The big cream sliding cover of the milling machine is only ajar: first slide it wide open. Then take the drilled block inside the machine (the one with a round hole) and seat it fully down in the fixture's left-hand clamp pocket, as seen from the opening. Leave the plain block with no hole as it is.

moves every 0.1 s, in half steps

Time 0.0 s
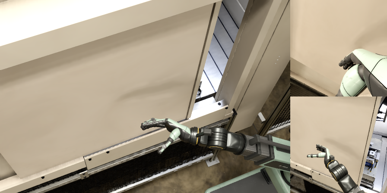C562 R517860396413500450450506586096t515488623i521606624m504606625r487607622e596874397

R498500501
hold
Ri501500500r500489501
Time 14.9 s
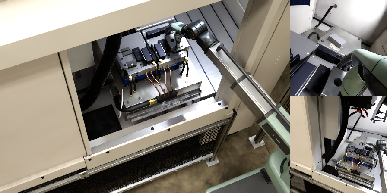C562 R543932553484598493461500592089t515495624i524598625m506599625r490540566e581888513

Rt500504500i500498500m500498500
Rt500507500i500495500m500495500
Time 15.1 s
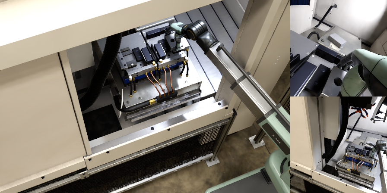C562 R543932553484598493462500592087t515496624i524598625m506599625r490540566e581888513

Rt500507500i500492500m500492500
Rt500507500i500495500m500490500
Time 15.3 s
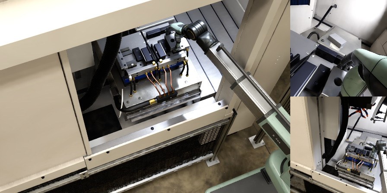C562 R543932553484598493462500592077t515501624i524593625m506594625r490540566e581888513

Rt500506500i500499500m500495500
Rt500502500i500499500m501500500
Rt500515500i500493500m500494499r500501498
Rt501528498i499486500m500487498r500500497
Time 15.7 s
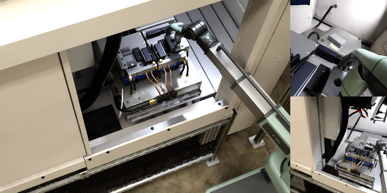C562 R543932553484598493462500592071t515504624i524591625m506591625r490540566e581888513

Rt502535496i499483500m499482498r500500497
Rt502532496i499485500m500484498r500500497
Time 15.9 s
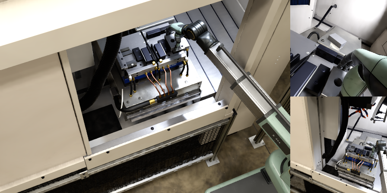C562 R543932553484598493462500592069t515506624i524590625m506590625r490540564e581888513

Rt502530497i499485500r500500497
Rt502528497i499486500m500486498r500500497
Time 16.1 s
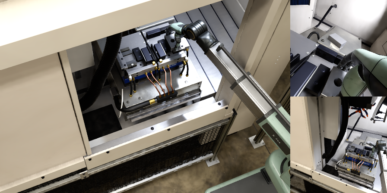C562 R543932553484598493461500592069t515506624i524590625m506590625r490540562e581888513

Rt501525498i499487500m500487499r500500497
Rt501524498i499488500r500501497
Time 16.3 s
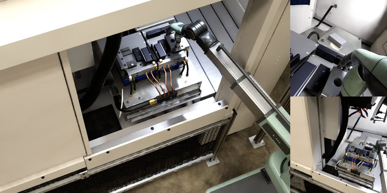C562 R543932553484598493461500592069t515505624i524590625m506590625r490540560e581888513

Rt501523498i499489500m500488499r500501497
R497496497t501522498
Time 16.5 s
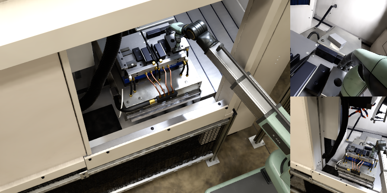C562 R543932553484598493462500592069t515505624i524590625m506590625r490541558e581888513

R497486497m499489499r500501498
R497470497
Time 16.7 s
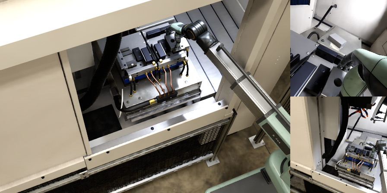C562 R543932553484598493461500592070t515505624i524590625m506590625r490541557e581888513

R491444495
R478426490
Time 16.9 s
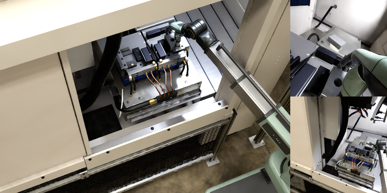C562 R543929553484598493462500592070t515505624i523590625m506590625r490542556e581885513

R446432476t501521499i500490500r500501500
R410450461
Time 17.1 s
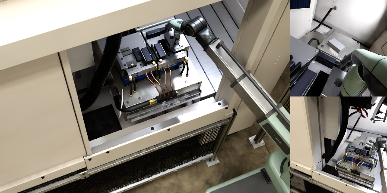C562 R541924552484598493462500592070t515505624i523590625m506590625r490542556e579880513

R383472449
R369486442
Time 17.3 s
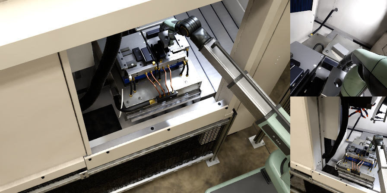C562 R533921549484598493462500592070t515505624i524590625m506590625r490543556e571878510

R362492441t501523498i500489500
R359496440
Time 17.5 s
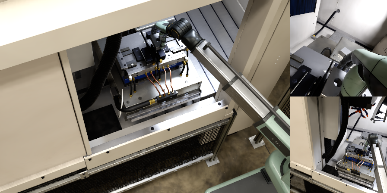C562 R523921545484599493462500592070t515505624i524590625m506590625r490543556e562877507

R359496440
R362500441i499489500
